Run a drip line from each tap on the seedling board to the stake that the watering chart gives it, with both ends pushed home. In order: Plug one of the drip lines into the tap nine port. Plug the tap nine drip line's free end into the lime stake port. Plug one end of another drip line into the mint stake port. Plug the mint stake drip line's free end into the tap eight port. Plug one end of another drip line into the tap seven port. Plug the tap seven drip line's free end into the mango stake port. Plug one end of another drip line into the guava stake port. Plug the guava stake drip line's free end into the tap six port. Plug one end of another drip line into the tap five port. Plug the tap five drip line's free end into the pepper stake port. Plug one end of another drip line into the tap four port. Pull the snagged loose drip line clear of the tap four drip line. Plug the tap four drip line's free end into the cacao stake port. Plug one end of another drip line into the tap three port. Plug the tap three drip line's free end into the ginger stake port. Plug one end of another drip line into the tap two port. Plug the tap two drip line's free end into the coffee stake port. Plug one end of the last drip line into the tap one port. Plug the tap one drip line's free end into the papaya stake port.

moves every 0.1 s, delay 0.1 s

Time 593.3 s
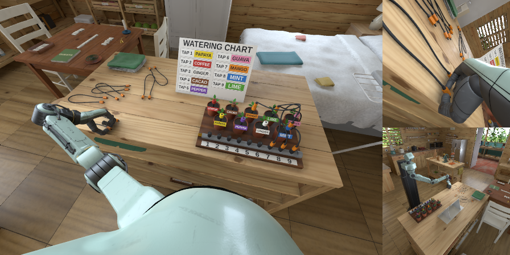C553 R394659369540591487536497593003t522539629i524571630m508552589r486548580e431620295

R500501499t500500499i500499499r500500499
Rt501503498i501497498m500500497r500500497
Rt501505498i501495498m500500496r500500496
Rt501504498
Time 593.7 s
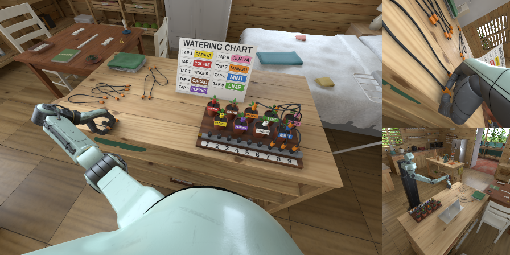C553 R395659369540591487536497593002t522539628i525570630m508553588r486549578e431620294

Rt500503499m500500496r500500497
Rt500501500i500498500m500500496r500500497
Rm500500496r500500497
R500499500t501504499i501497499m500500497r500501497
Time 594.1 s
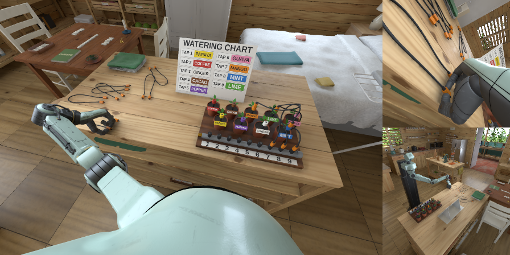C553 R394659369540591487536497593002t522539628i525569630m508553582r486549574e431620294

R500498500t501507497i501494498m500501497r500501497
R501495500m500500497r500501497
R501492500t501508497i501493497m500501497r500501497
R501491501m500501497
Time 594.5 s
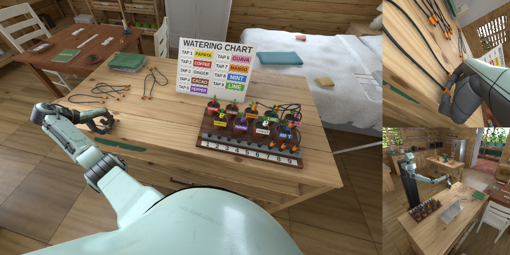C553 R395658369540591487536497593001t522540628i525568630m508553579r486550570e431620294

R500489501r500501498
R500491500r500501499
hold
hold
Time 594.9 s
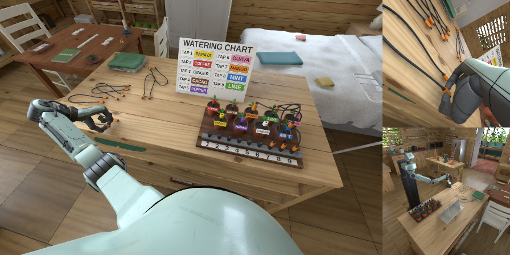C553 R395654369540591487536497593002t522540628i525568630m508554576r486551568e431619295

hold
R500497500501500501500t501510496i501491496
R501494500502500503500t502511495
R502492500503500506500i502490495
R502491501504500508500
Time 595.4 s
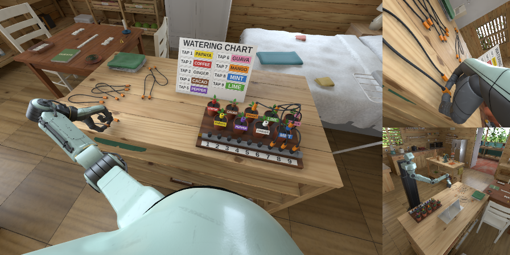C553 R395653369538592489536496593001t522541628i524568630m508554576r486551568e431620294

R503487501505501509500
R504483501506501511500
R505478502507501513500
R506474502508501515500t502513494i502488494
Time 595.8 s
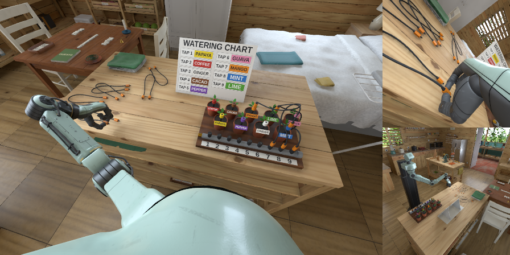C553 R395647370524597496538494592001t522541628i525568630m508554576r486551568e435626293

R507470503508501515500t502515492i502486492
R509468505507501515500t503518491i503484491
R510465506507501516500t503520490i504482489
R510463506508501516500t503522488i504480487
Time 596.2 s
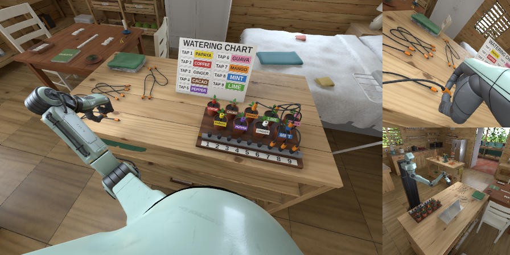C553 R397635372501600508540492591001t522541628i524568630m508554576r486551568e440631293

R510459506508501515500t503522488
R510457506507501515500i504479487
R512456508507501515500i504479486
R514456509507501515500t503518491i503482489m500500499r500501499
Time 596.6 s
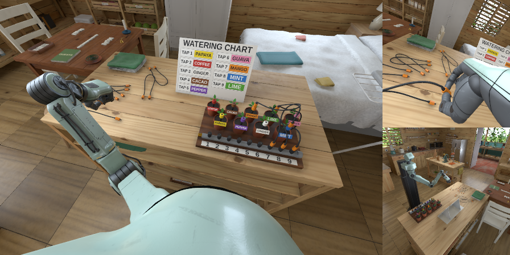C553 R401617375477595520544492590000t522542628i525568631m508554576r486551568e443632296

R515456509507501514500t503514493i502486492m500501498r500501498
R516457510507501513500t503510496i502490495
R518459511507501512500m500500499
R521460511507501512500t502510496m500499500r500500501
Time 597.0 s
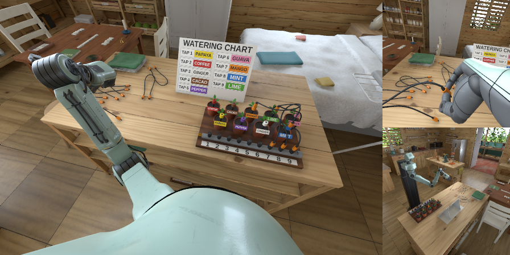C553 R406597379458586530547492588001t522541628i524568631m508555574r486552566e446628303

R523459511507501511500
R524460510507502510500
R525461510507502510500
R525461510507502509500
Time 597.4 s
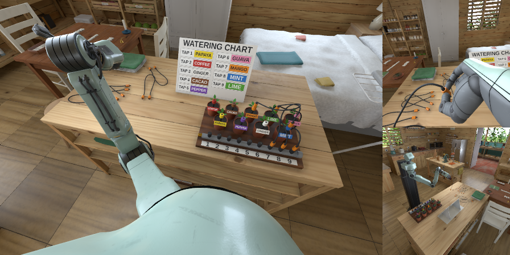C553 R416578385445574540550490586001t522541628i525568631m508554574r486552567e450623311

R527462511506502508500
R528464511506502508500
R531466511506502508500
R533468510506503507500
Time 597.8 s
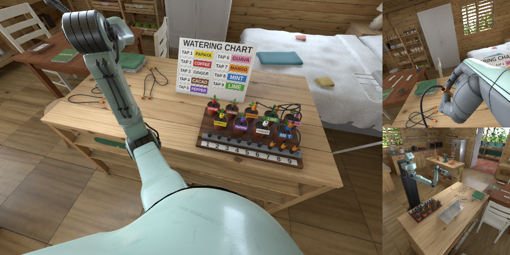C553 R427561390438562548554489584001t522541628i525568631m508554574r486552567e456616320

R536472509505503506500
R539476509505504505500
R542478509505504505500
R543480509504504505500
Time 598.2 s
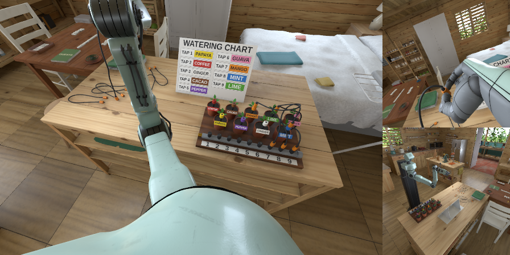C553 R443548394435552556559487580001t522541628i525568631m508554574r486552567e467611328

R544482509504504504500
R544484509503505503500
R544484507503505503500
R544484506503505503500
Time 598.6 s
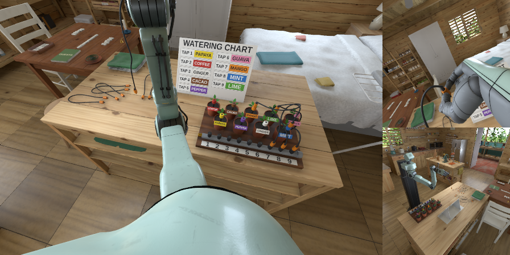C553 R462540398436544563565487575001t522541628i525568631m508554574r486552567e481607334

R545486505502505503500
R546489504501505503500
R547491503501505502500
R548492501502505502500
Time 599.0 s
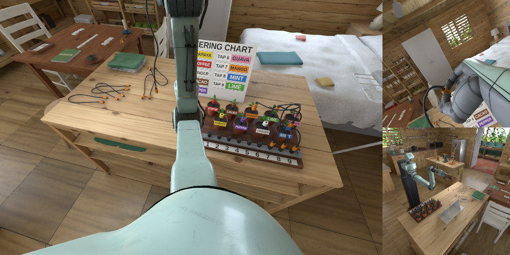C553 R483533401439540569571487570001t522541628i525568631m508554574r486552567e496604337

R547494499501505502500
R547496497500505503500
R548498497500505503500
R548499498500505502500
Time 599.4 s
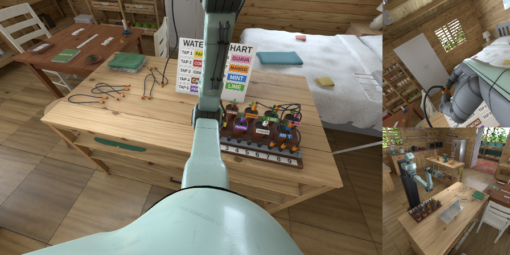C553 R504530401443537574576489564001t522541628i525568631m508554574r486552567e513602337

R548499498499505502500
R547498497499505503500
R546499497498505503500
R546500497498504502500
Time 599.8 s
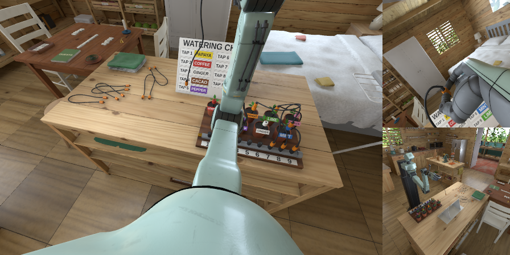C553 R525530400447535577581493558001t522541628i525568631m508554574r486552567e530601333

R548501497498503502500
R549503497498502502500
R549505496498501501500
R547506496498501500500t503510496i501490494m500500501
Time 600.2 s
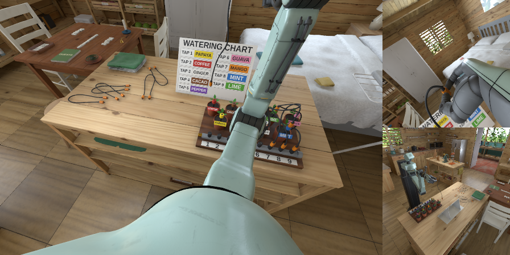C553 R547531398450536578584497555001t522541628i525568631m508554574r486552567e545600327

R547506496497500500500
R547507495t503511495i502489493
R547507495498499499500t503511495
R547507496498498498500i502489494
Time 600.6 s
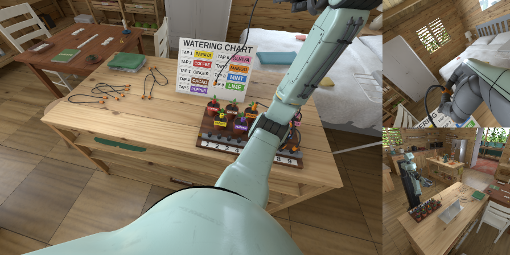C553 R568534396449539577583500555001t522541628i524568631m508554575r486552567e559599319

R547507496498498498500t503512495i503488493
R546509496498499499500t503515493i503486491
R546511497498499499500t503517492i503484490
R546513498498498498500t503519490i501482488
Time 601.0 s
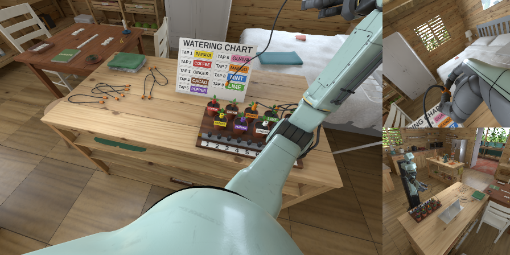C553 R588537395448543573581500558000t523541628i527568631m508554575r486552567e570596310

R546515499t504521489i502480486
R544517500499499499500t504522488i504479486
R538517501498499498500
R532516501498500498500
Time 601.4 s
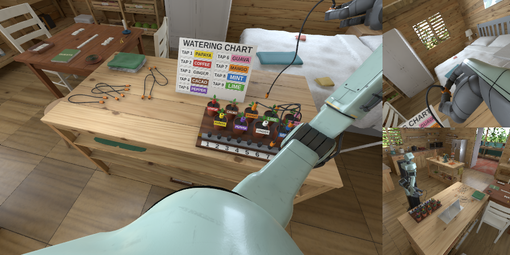C553 R609544394446546570579500561000t523542628i525568630m508554575r486552567e577592303

R525514502499500499500
R520512502499500499500
R515509501499500499500
R511507500
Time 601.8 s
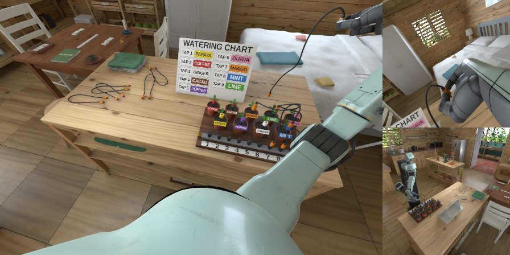C553 R621551394446549568578500562000t523542628i525568630m508554575r486552567e581589300

hold
R501501500t503518491i504482489
Rt503514493i503485491
Rt502510496i502489494m500500499r500500499
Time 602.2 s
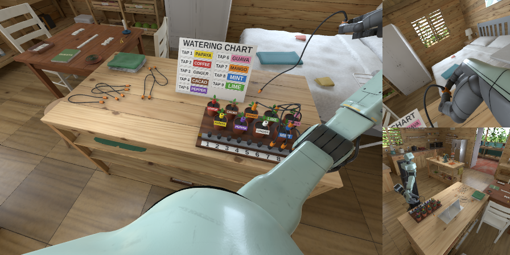C553 R624553394446550568578500562000t523542628i525568630m508554575r486552567e581588300

Rt502509496i502490494
hold
Rt502510496m500500501r500500501
hold
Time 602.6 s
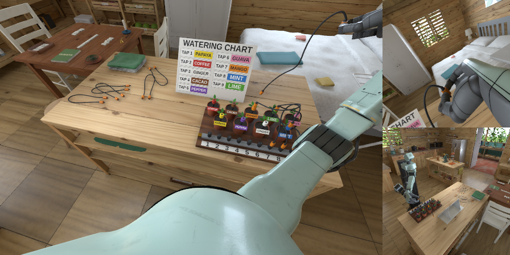C553 R624553394446550568578500562001t523541628i525568631m508554575r486552566e581589300

hold
hold
hold
hold
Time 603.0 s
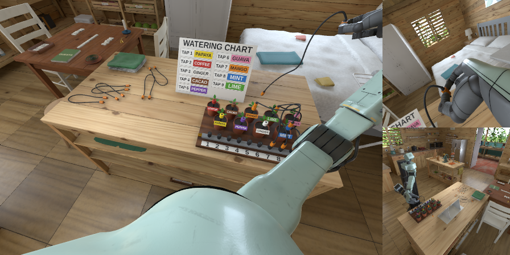C553 R624553394446550568578500562001t523541628i526568631m508554576r486552567e581589300

hold
hold
hold
hold
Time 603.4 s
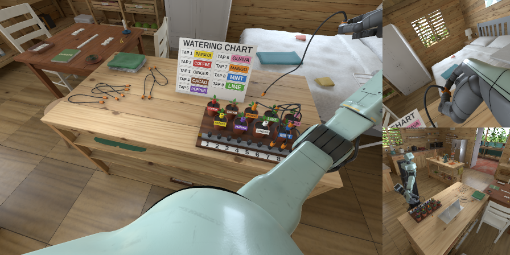C553 R624553394446550568578500562001t523541628i526568631m508554576r486552567e581589300

hold
hold
hold
hold
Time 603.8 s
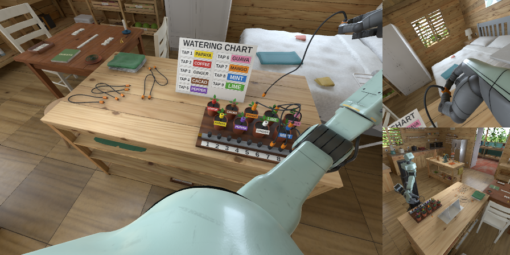C553 R624553394446550568578500562001t523541628i526568631m508554576r486552567e581589300

hold
hold
hold
hold
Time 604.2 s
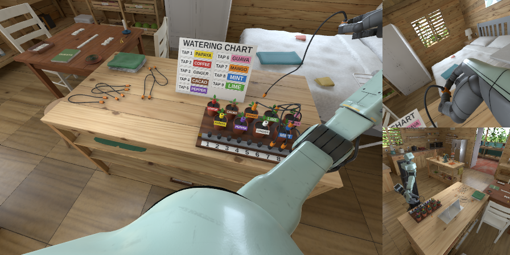C553 R624553394446550568578500562001t523541628i526568631m508554576r486552567e581589300

hold
hold
hold
hold
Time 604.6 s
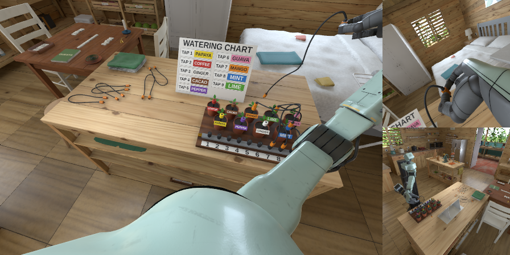C553 R624553394446550568578500562001t523541628i526568631m508554576r486552567e581589300

hold
hold
hold
hold
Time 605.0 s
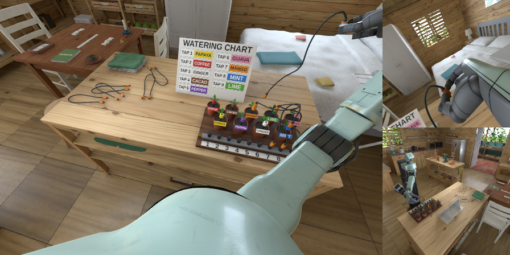C553 R624553394446550568578500562001t523541628i526568631m508554576r486552567e581589300

hold
hold
hold
hold
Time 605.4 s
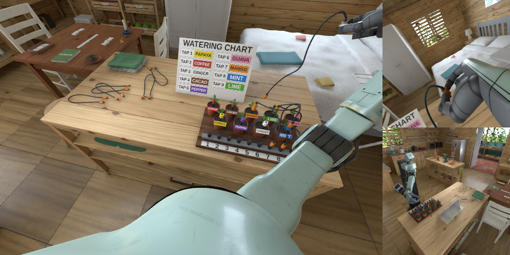C553 R624553394446550568578500562001t523541628i526568631m508554576r486552567e581589300

hold
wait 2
R502503502
R505506504
R509511505501501501500
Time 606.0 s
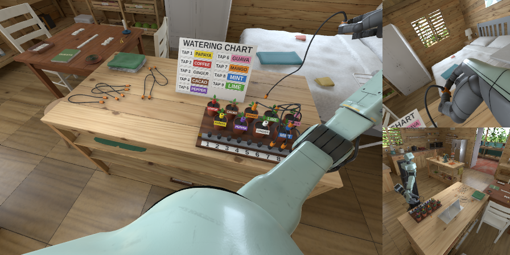C553 R624553395446550568578499562001t523541628i526568631m508554576r486552567e581589300

R511515506502502501500
R513520506502502501500
R515524506502503501500
R514527503502503502500
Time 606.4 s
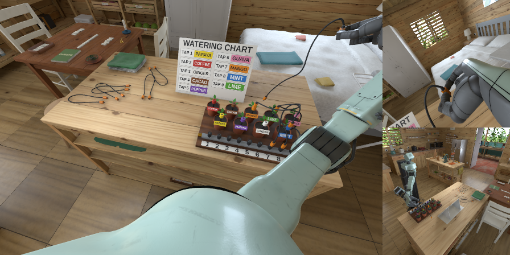C553 R629560397447548570579499561001t523541629i526568631m508554576r486552567e581591299

R513527500502503502500t502511495i501489493
R513526497502503501500t503514494i502487492
R514526494503503501500t502510496i501490494
R515526491503503502500t502511495i502489493
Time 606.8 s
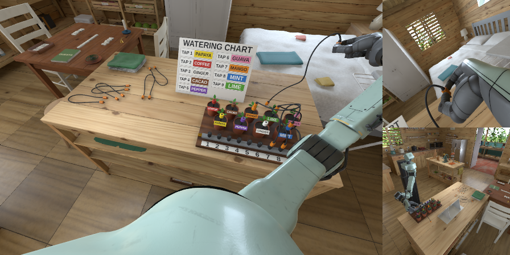C553 R635571398449544573582499557001t523541628i525568630m508554576r486552567e580597296

R516524489502502502500i500489494
R516522488502502501500t502510496i502490495
R516521487502502501500t502511495i502489494
R515523486502502502500t502510496i502490494
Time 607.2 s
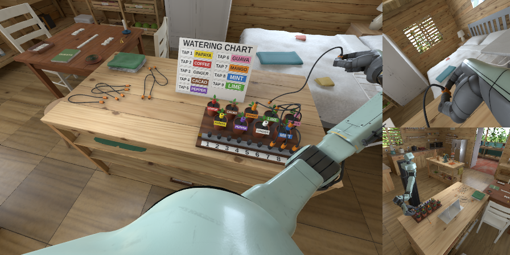C553 R642582393451540577584499554001t523541628i524568630m508554576r486552567e581604292

R514523486503501502500t502511495i502489493
R510524485503501501500t502510496i502490494
R509523483502501501500t501511495i502489494
R507523483502500502500
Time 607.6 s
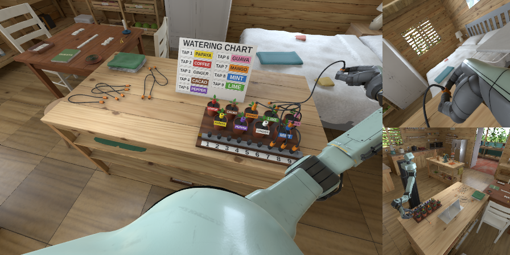C553 R648592387451536579585499553001t524541628i525568630m508554576r486552567e581609286

R505523484503500502500
R501525483503499502500t502510496i502490494
R497523481502498502500
R492521480502497502500
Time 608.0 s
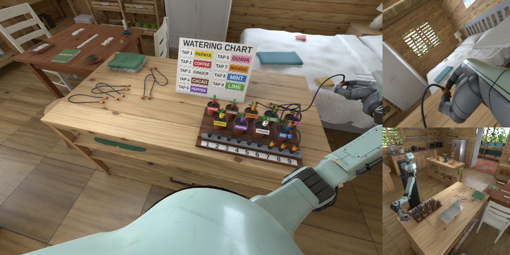C553 R650603380450532581585499553001t523541628i525568630m508554576r486552567e580616281

R487519481502497501500
R483517483502496501500t501511495i502489494
R481515484502495501500t502513494i503487492
R478513487502495502500t502516493i503485491
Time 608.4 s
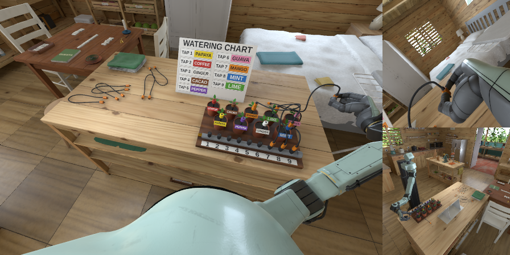C553 R645611371446529579583499556001t523541629i525568630m508554576r486552567e576626275

R476510490502495502500t502518491i503483489
R474509493501495501500t503520490i502481487
R473509495501495500500t504521488i503479485
R473509498501496500500i504479486
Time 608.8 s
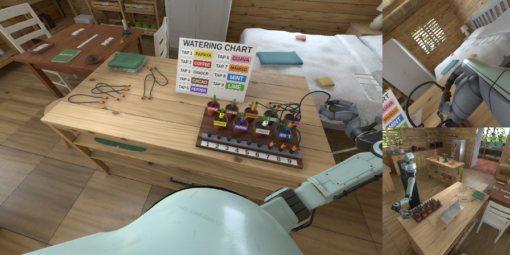C553 R635616366441526576579499562000t523542628i525568630m508554576r486552567e570634271

R474509501501496500500
R477509504t502520490i504481488
R482509506500498500500t502517491i504482489
R487508506500498500500t501513494i503486492m500500498r500500499
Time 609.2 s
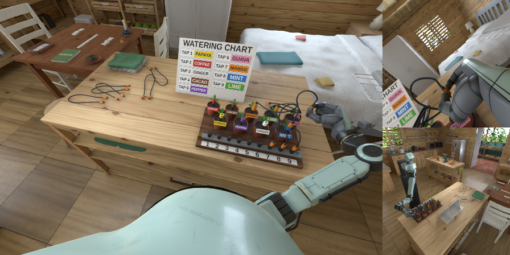C553 R623620366437525574576498565000t524542628i525568630m508554576r486552567e563641270

R492506504t501509496i502490494
R496503502t500510496i502489495m500500499
Rm500500501
hold
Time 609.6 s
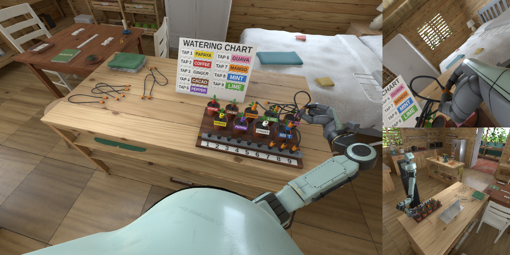C553 R619623368436525573575498566001t523541628i525568630m508554574r486552566e560643271

hold
hold
hold
hold
